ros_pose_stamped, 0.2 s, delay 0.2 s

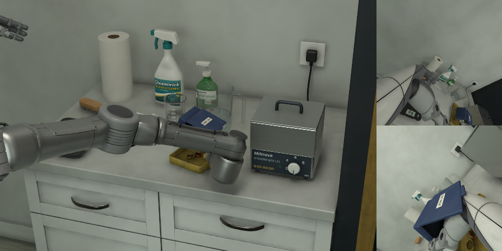R 781 -411 102, 29 96 1, 96 -29 0, 78, tips 11 5 134, 25 98 135, 7 99 135, -11 94 131. L 629 29 412, 19 -91 -37, -91 -30 27, 104, tips 9 10 133, 25 -112 135, 7 -113 135, -11 -113 131. Camera -772 -967 979, 83 30 -47, 33 -95 -2
right_pose: {position: {x: 0.7812, y: -0.4109, z: 0.1023}, orientation: {x: -0.566, y: -0.419, z: -0.570, w: 0.424}}
right_gripper: {position: 0.0777}
right_thumb: {thumb_x: 0.0111, thumb_y: 0.0046, thumb_z: 0.1340}
right_index: {index_x: 0.0250, index_y: 0.0979, index_z: 0.1355}
right_middle: {middle_x: 0.0066, middle_y: 0.0992, middle_z: 0.1353}
right_ring: {ring_x: -0.0112, ring_y: 0.0938, ring_z: 0.1308}
left_pose: {position: {x: 0.6291, y: 0.0294, z: 0.4116}, orientation: {x: 0.711, y: -0.421, z: 0.381, w: 0.414}}
left_gripper: {position: 0.1037}
left_thumb: {thumb_x: 0.0088, thumb_y: 0.0099, thumb_z: 0.1331}
left_index: {index_x: 0.0249, index_y: -0.1125, index_z: 0.1348}
left_middle: {middle_x: 0.0065, middle_y: -0.1125, middle_z: 0.1353}
left_ring: {ring_x: -0.0114, ring_y: -0.1132, ring_z: 0.1313}

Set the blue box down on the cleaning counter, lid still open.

right_pose: {position: {x: 0.7848, y: -0.3991, z: 0.1026}, orientation: {x: -0.647, y: -0.480, z: -0.473, w: 0.356}}
right_gripper: {position: 0.0626}
right_thumb: {thumb_x: 0.0091, thumb_y: 0.0326, thumb_z: 0.1320}
right_index: {index_x: 0.0236, index_y: 0.0817, index_z: 0.1356}
right_middle: {middle_x: 0.0064, middle_y: 0.0909, middle_z: 0.1344}
right_ring: {ring_x: -0.0102, ring_y: 0.0918, ring_z: 0.1319}
left_pose: {position: {x: 0.6290, y: 0.0303, z: 0.4116}, orientation: {x: 0.711, y: -0.421, z: 0.381, w: 0.414}}
